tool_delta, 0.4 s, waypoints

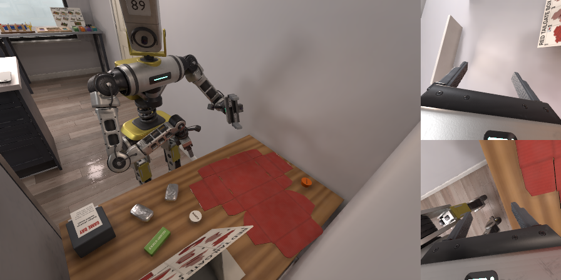R -65 688 797, 22 94 25, 48 12 -87, 87. L 130 358 635, 8 -35 -93, 23 92 -32, 98. Base. Camera 1567, 5 61 79, 100 -8 0

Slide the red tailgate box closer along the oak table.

R558488521480501494500 L475564465465467446498 B500500500
